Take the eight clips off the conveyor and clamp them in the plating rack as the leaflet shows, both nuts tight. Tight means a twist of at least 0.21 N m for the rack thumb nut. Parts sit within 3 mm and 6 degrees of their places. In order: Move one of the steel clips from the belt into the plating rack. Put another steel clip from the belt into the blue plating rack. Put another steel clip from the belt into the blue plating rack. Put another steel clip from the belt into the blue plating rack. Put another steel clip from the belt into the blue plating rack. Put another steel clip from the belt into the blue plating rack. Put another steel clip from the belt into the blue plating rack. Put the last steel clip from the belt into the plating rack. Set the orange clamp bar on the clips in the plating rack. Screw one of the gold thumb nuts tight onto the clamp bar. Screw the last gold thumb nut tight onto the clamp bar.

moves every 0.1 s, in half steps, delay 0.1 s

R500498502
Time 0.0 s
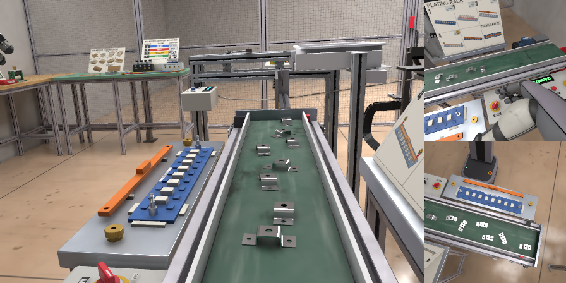C515 R434493361529567569564540434081t513490603i518589604m503590605r489590602e345491321

R500496502
R499490504e500490500
R499480504e500480500
R499468504e498468498
R498458502e498458498
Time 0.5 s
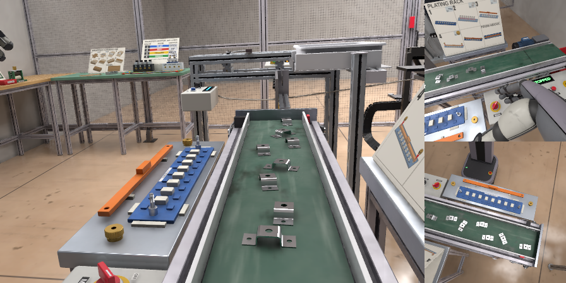C515 R434491361529567569564540434081t513490603i518589604m503590605r489590602e345490321

R498448502e500450500
R500438502e501446504
R499436504e503444506
R499438504e501446506
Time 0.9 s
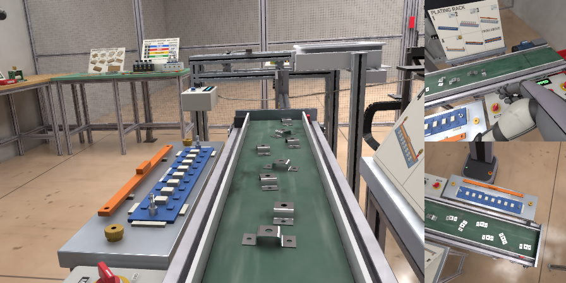C515 R434482361529567569564540434081t513490603i518589604m503590605r489590602e345481322

R499448504e500450502
R500450502e500452500
R500450502e500452500
R500450502e500452500
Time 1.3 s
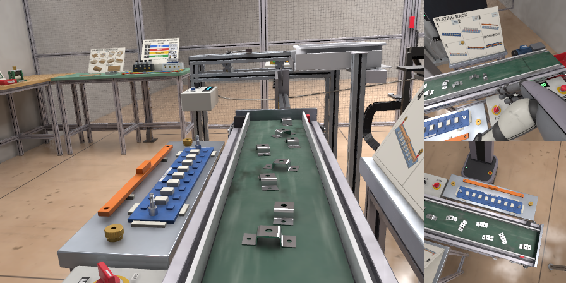C515 R434472361529567569564540434081t513490603i518589604m503590605r489590602e345472322

R499452504e500452498
R499450504e500450498
R500448502e500448500
R500446502e500448502
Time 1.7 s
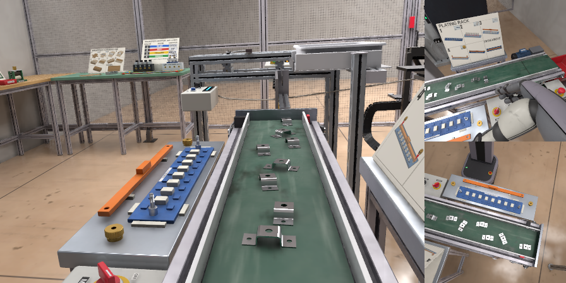C515 R434463361529567569564540434081t513490603i518589604m503590605r489590602e345463322

R497448504e498450500
R497450504e500450500
R500452502e498452498
R500448502e500450500
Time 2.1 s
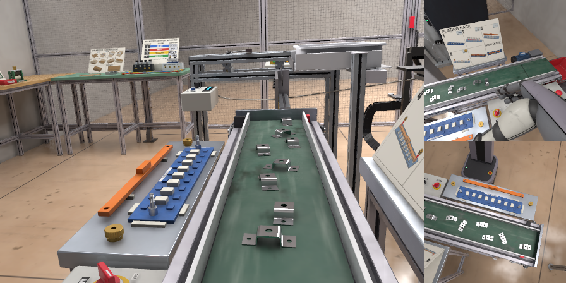C515 R434454361529567569564540434081t513490603i518589604m503590605r489590602e345454322

R500450502e500450500
R499450504e500452500
R499452504e500452500
R499452504e500452498
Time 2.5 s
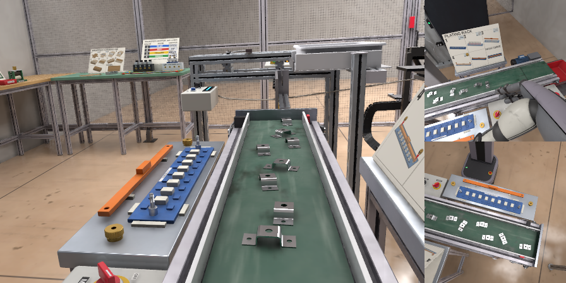C515 R434445361529567569564540434081t513490603i518589604m503590605r489590602e345445322

R499450504e500450500
R500448502e500450500
R498452502e498452498
R497460504e497454494
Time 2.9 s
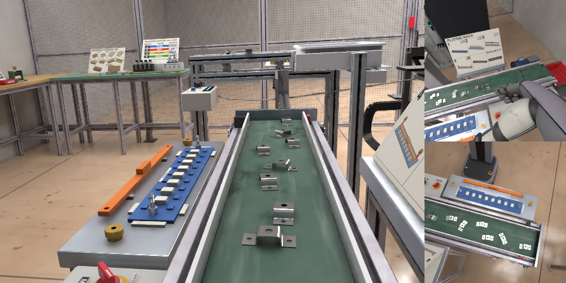C515 R434436361529567569564540434081t513490603i518589604m503590605r489590602e345436322

R499472504e497464492
R499484504
hold
hold
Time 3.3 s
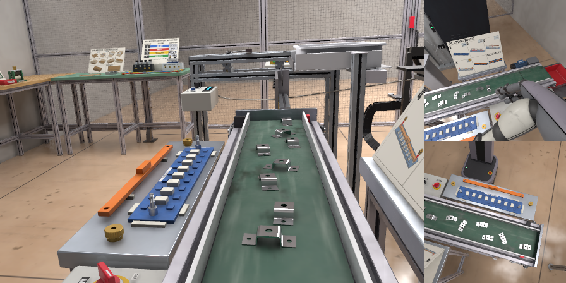C515 R434431361529567569564540434081t513490603i518589604m503590605r489590602e345429321

hold
hold
B502502500
B508507500
R501498504 B515514500
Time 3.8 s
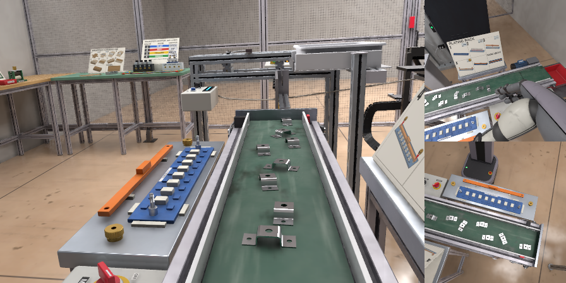C515 R434430361529567569564540434081t513490603i518589604m503590605r489590602e345429321

B522522499
B529528499
B536534499
B540538500
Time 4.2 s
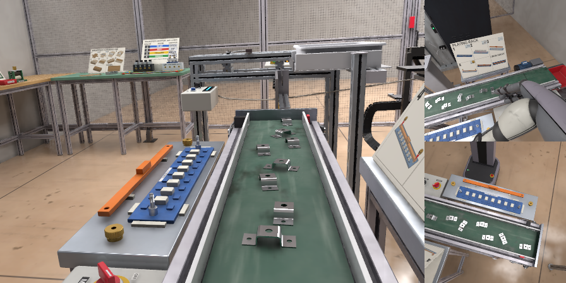C515 R444430369529567569564540434081t513490603i518589604m503590605r489590602e355429329

B543542499
B546544499
B548545499
B548546499
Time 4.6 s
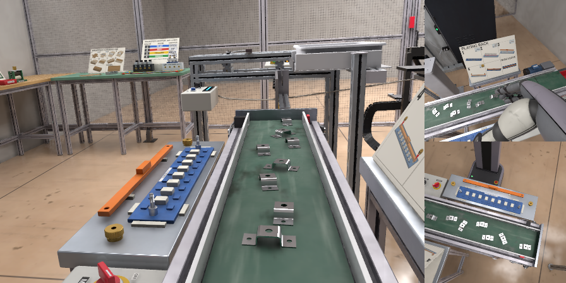C515 R466430383529567569563540434081t513490603i518589604m503590605r489590602e377429344

B547545499
B545543499
B542540500
B538536500
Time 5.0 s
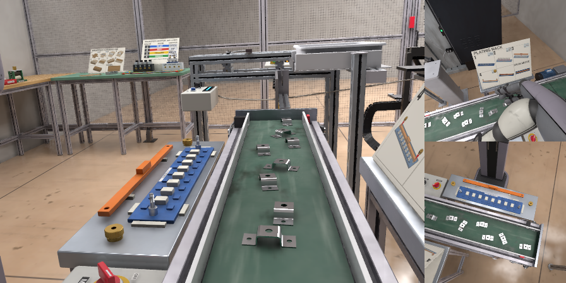C515 R490430400529567568563540434081t513490603i518589604m503590605r489590602e400429360

B532530499
B525524499
B518518500
B511511500
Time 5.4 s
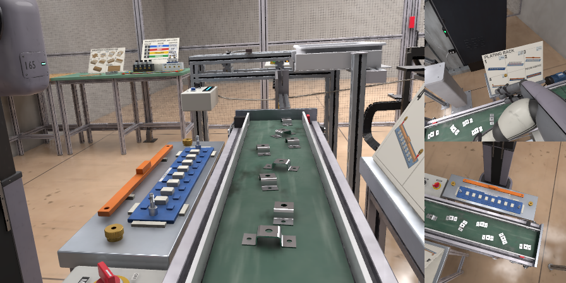C515 R507431411529567568563540434081t513490603i518589604m503590605r489590602e416429371

hold
hold
hold
E489509
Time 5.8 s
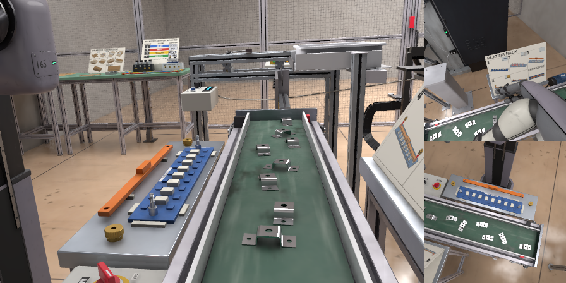C515 R509430413530567568563540434081t513490603i518589604m503590605r489590602e419429374

E465530
E436555
E418570
E421567
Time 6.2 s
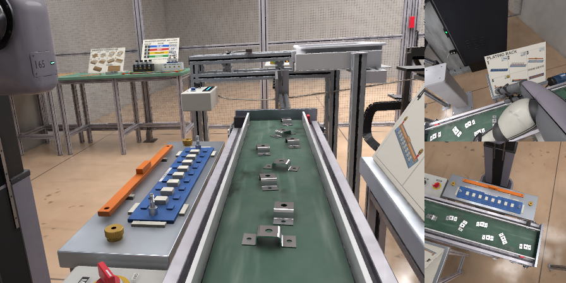C515 R509430413530567568563540434081t513490603i518589604m503590605r489590602e419429374

E445546
hold
hold
hold
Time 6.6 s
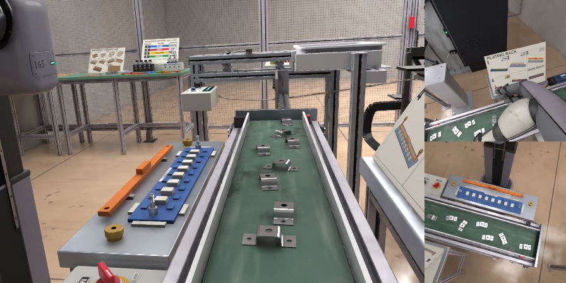C515 R509430413530567568563540434081t513490603i518589604m503590605r489590602e419429374

hold
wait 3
Ri499500500m500496500r500499500
Ri498500500m500476497r500485501
Ri496500500m501455480r501459492
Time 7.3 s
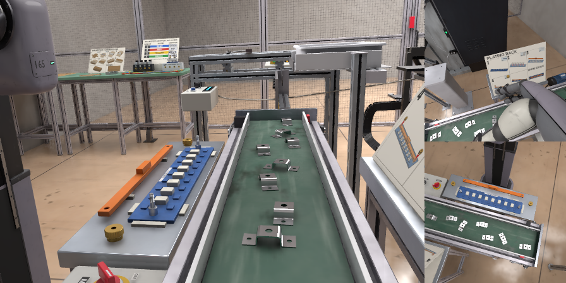C515 R509430413530567568563540434081t513490603i517589604m503587605r489589602e419429374

Ri496500500m502454466r502447467
Rm501471462r502461457
Rr502483465
Rm501498488r501497484
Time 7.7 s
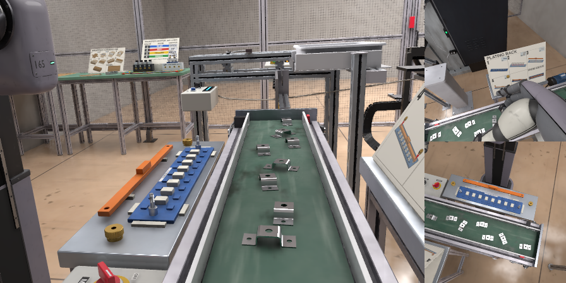C515 R509430413530567568563540434061t513490603i513588604m505537569r491534568e419429374

Rr500499494
Rr500500496
R500502506500498500500
R502514514498490499500r500501498
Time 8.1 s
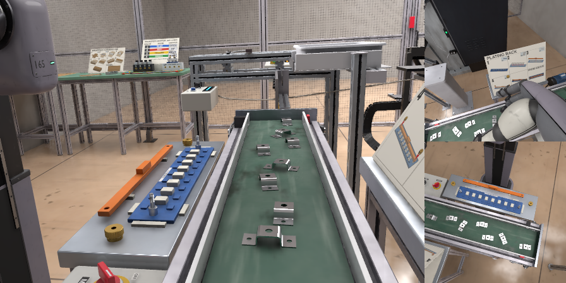C515 R509430413530567568563540434060t513489603i513588604m506537563r492533557e419429374

R508532527495478497500e503504497
R512554540493464496500e505504496
R515576552492452494500e507506496
R513596561493444492500e508510493
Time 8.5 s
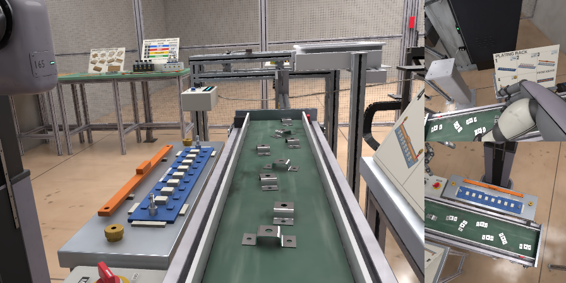C515 R510437418520568570574537443060t513489603i513588604m506537562r492534556e420430373

R510616562497440488500e510514491
R505630559499438484500e511516488
R499642552502442479500e511518487
R493650542505450476500e510518485
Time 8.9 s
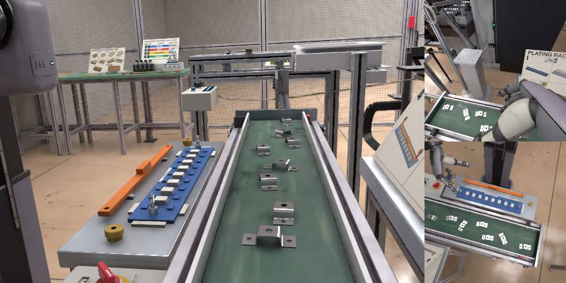C515 R511459428498569572592529474060t513489603i513588604m506537562r492534556e422432372

R487656529505462474500e512520484
R482660511502474472500e512520484
R477660492496488472500e510520485
R469660473486498475500e508520485
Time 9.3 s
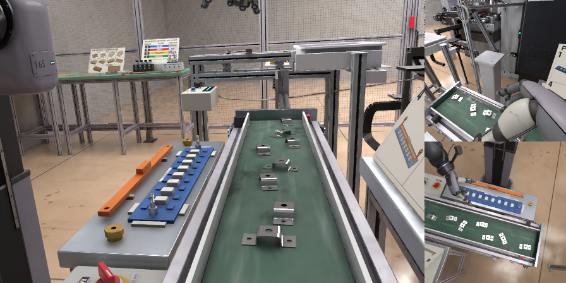C515 R509487433493568573599514497060t513489603i513588604m506537562r492534556e424435369

R463654459477508479500e507518488
R453646447471512486500e505516490
R448632442469514492500e505514490
R443616441464514498500e504512493
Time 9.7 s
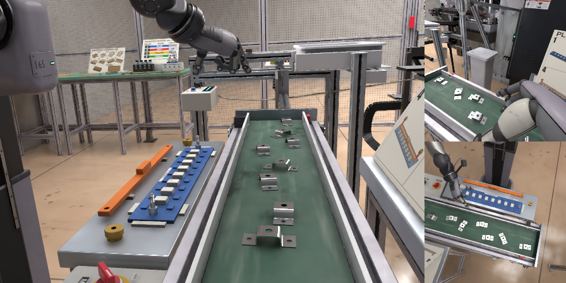C515 R503515425504577563600501492060t513489603i513588604m506537562r492534556e425439367

R445596445465512502500e505508494
R452574456470508505500e504506499
R464548471478504504500
R479526485
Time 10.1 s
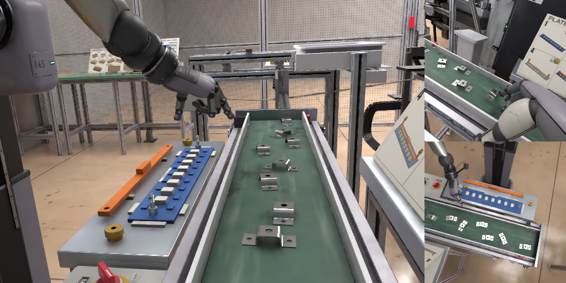C515 R493532414507588547599500485060t513489603i513588604m506537562r492534556e426441365

hold
R498502501498500501500
hold
hold
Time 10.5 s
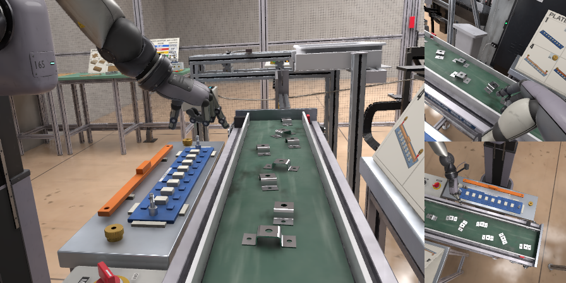C515 R492534413507590543599500485060t513489603i513588604m506537562r492534556e426441365

hold
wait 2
R500496506
hold
hold
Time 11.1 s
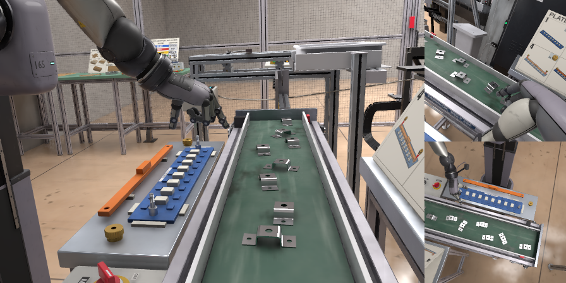C515 R492534413507590543599500484060t513489603i513588604m506537562r492534556e426441365

hold
hold
R506500484t500504501i500496501
R513500465498502501500t500512501i500488501
R523502435496502501500t500512501i500488501
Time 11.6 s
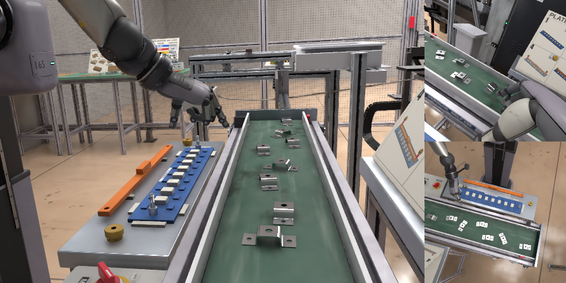C515 R492534413507590543599500485059t513490603i513586605m506537562r492534556e426441365

R529504414494502500500t500513500i500491499
R536506400494502500500t500511500i500492499
R536506394494502502500t500504500i500498500
R537506391494502502500t501517499i501484499m500500498r500500498
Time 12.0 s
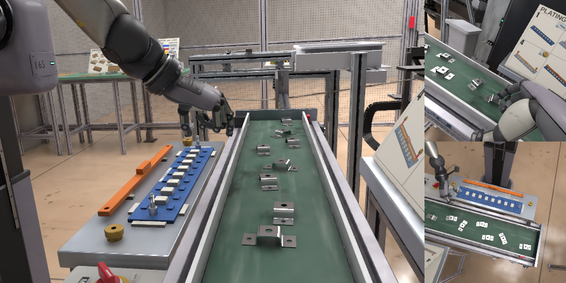C515 R497535398507591541599500483037t513505604i513573605m506537562r492534556e423443362

R537504391494502502500t500504500i500496500m499500500r500499500
R537504391492502500500r500500501
R537504391492502500500i499504500m500500501r500500501
R537506391492504500500
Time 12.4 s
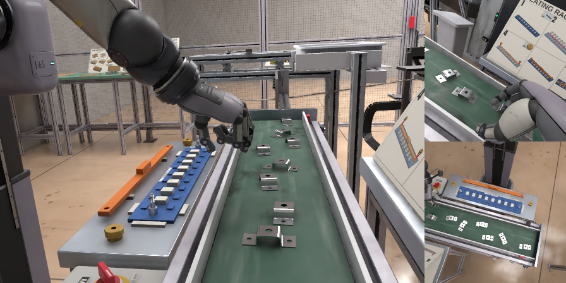C515 R504536378506592538598500482024t513514604i513565605m505537562r492533555e423447358

R538506393
R537512398494502500500
R533520405494502502500
R524530431
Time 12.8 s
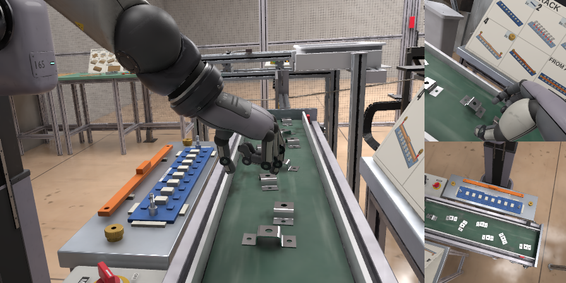C515 R511538358507594534598500481027t513512605i513567605m505537562r492534556e425454355

R512536461496502499500
R504528486498502499500
hold
hold
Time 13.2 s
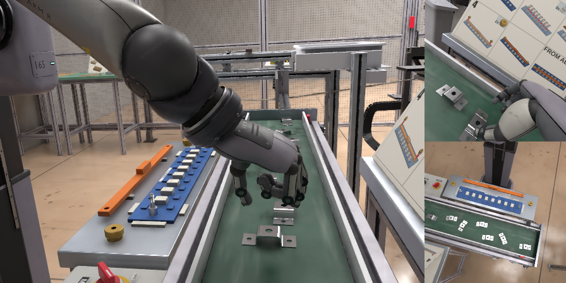C515 R514544349506594532598500480027t513512605i513567605m505537562r492534556e429462354

hold
R497510505t500501500
R495524506500498500500t500507500i500494500m500500499r500500499
R495538506t500502500i500498500m499500500r500500499
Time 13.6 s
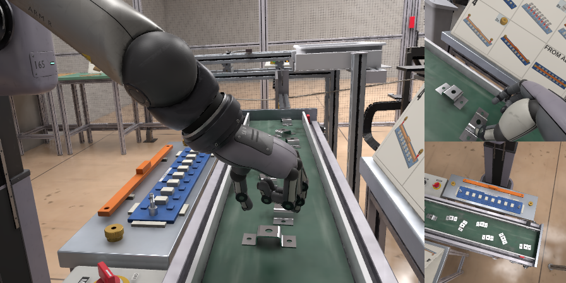C515 R514545349507595532598500480027t513512605i513567605m505537562r492534556e429463354

R495544504t500508499i501492499m500500499
R495540506t500499500i500501500m500500501r500500501
R497528503r500500501
R499514502498500499500
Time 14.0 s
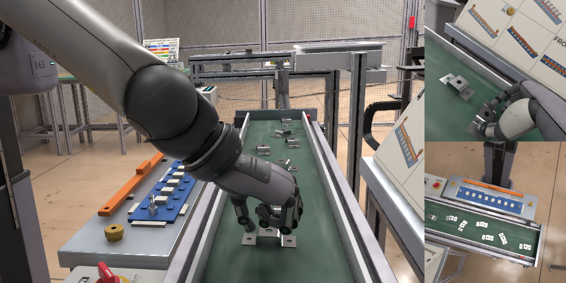C515 R514553349506594532598500481020t513517604i513562605m505537562r492534555e430468353

hold
hold
hold
Rt500505500i500496500
Ri500495500
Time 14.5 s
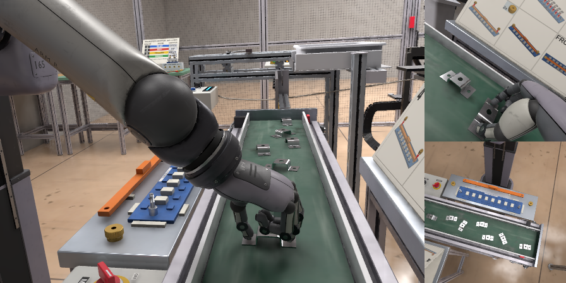C515 R514554349506595531598500481023t513515605i513564605m505537563r492534556e430469353

Rt500505500i500495500
Rt500501500
Rt500505499i500496499m500500499r500500499
Rt500509498i501492498m500500497r500500497
R499494502t500511498i501490498
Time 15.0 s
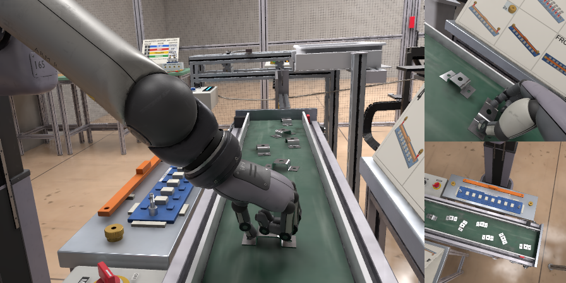C515 R514554349506595531598500481016t513520604i513559605m505537562r492534555e430469353

R499476502i501490498m500500497
R495454506t501511498i501489498m500500497r500500498
R483434526500498500500t501512497i501488497r500500498
R465430552m500500497r500500498
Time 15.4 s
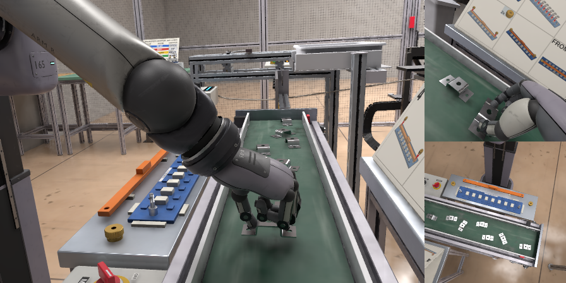C515 R513550350506595531598500481014t513521604i513559605m505537558r492534552e429466353

R446450578i502488497r500500498
R432476595t501513497m500500497r500500498
R424496605501498502500r500500498
R425506607m500500498r500501498
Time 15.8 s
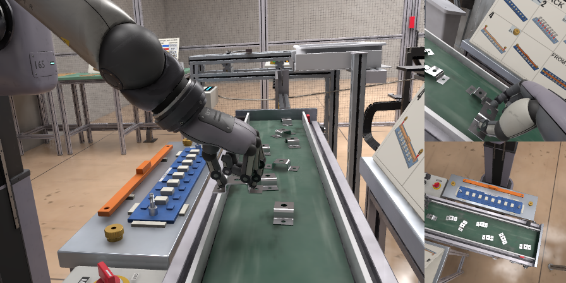C515 R504542363506595531598499481014t513521604i513558605m505537555r492534550e423453354

R425518607
R425526607500498500500
R426530605m500501499r500501499
R426532605e504514493
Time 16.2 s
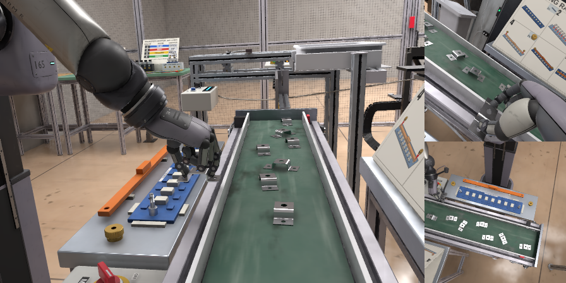C515 R490546382506595531598500482014t513521604i513559605m505537554r492535548e419448355

R426534605502498501500
R428536602502496501500
R435548592
R447558576
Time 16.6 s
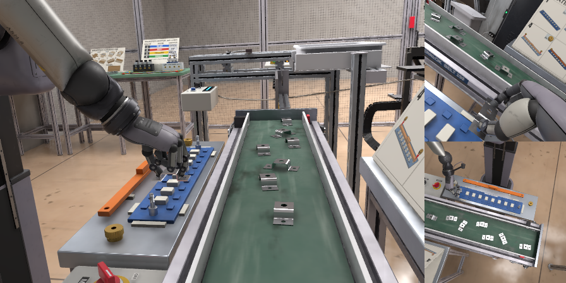C515 R477552401505595532599500484015t513521604i513559605m505538553r492536547e421451355

R466560549
R484550525
R495532510
hold
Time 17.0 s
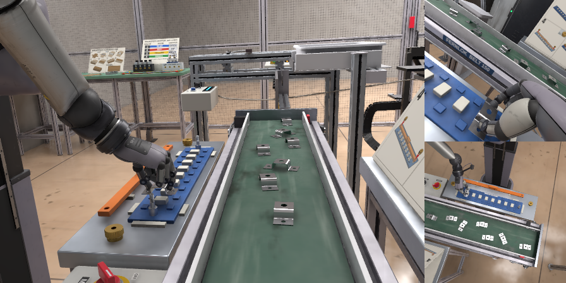C515 R471562409505595532599500484015t513521604i513559605m505538553r492536547e429462354

R499502502
hold
hold
R501504502500502500500
R501510502500504500500
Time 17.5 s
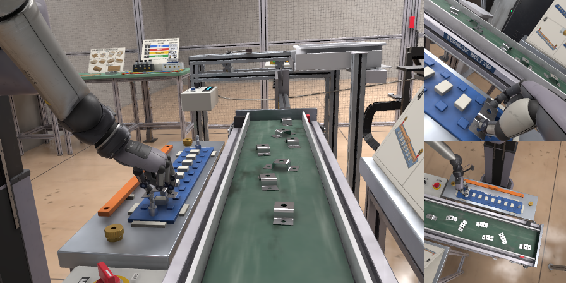C515 R471563409505594532599500484015t513521604i513559605m505538553r492536547e430464354

R501514502t502512497r500501499
R501514502
R499512502
R499508502
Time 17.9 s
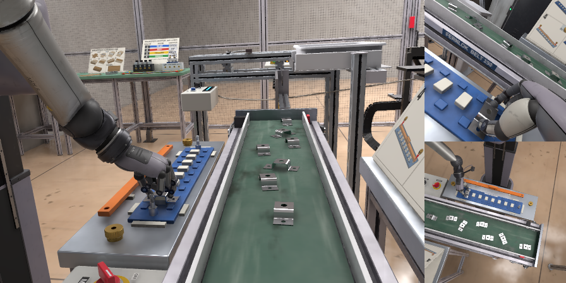C515 R471566409506594532598500483015t513521604i513558605m505538553r492536547e431466354

R499508502
R501506502
R501504502
hold
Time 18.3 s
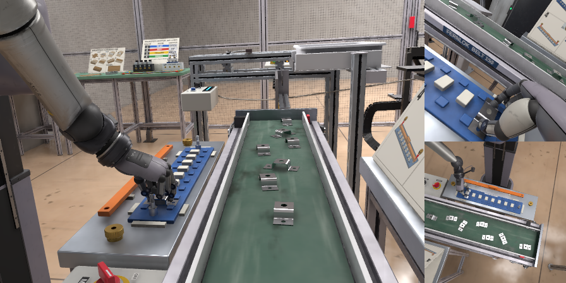C515 R471567409506594532598500483015t513521604i513558605m505538553r492537546e432468354

hold
Rt501510498i501491498
Rt500503499i500497499
Rt500499500i500501500
Rt500498500i500502500
Rt500497500i500503500
Rt500496500i500504500
Rt500492500i500506500m500499504r500499504
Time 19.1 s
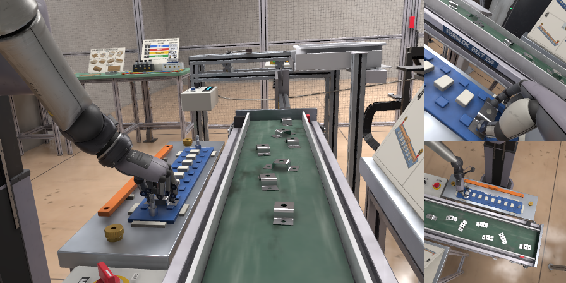C515 R471567409506594532598500483019t513518604i513561605m505538553r492537546e432468354

Rt500494500m500499506r500497505
Rm500499506r500498506
Rm500500505r500499505
Rm500500504r500500504
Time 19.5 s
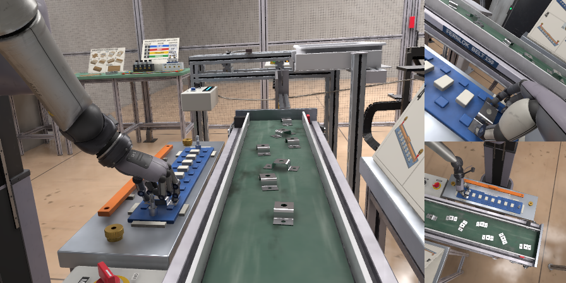C515 R471567409506594532598500483027t513512604i513567605m505537559r492534552e432468354

hold
R499496502
R499488502
R498474501500502500500
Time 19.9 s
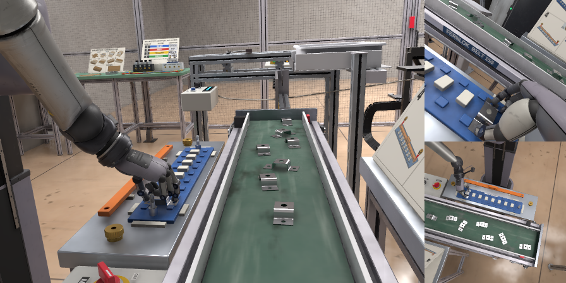C515 R471567409506594532598500483027t513512604i513567605m505537562r492534555e432468354

R502448499
R505424496500504500500
R521408486502504499500
R538404472504506499500
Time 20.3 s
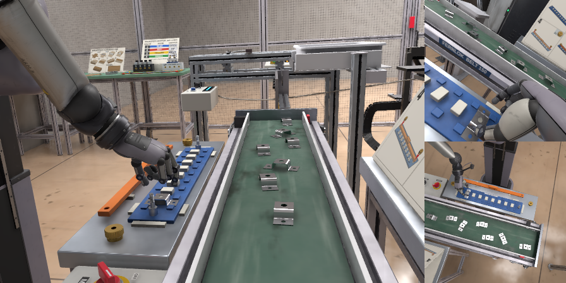C515 R472557408506594533598500481027t513512604i513567605m505537562r492534555e429461355

R558414456504506499500
R570428446504508499500
R565448452504506499500
R552462462
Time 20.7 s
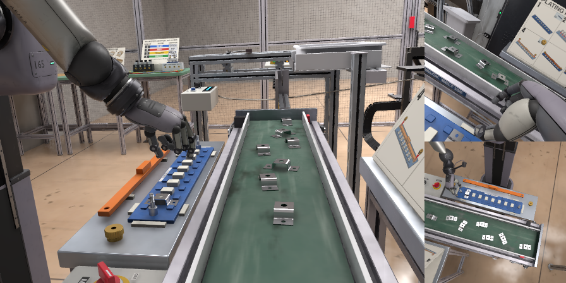C515 R482543400508593535597500477027t513512604i513567605m505537562r492534555e421446357

R529478479502502499500
hold
hold
hold
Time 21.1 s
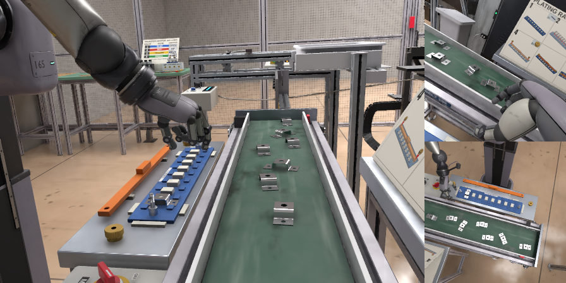C515 R487539397509593536597500476027t513512604i513567605m505537562r492534555e419443359

R501500502
hold
B500504500
B499515500
B498529500
B497541501
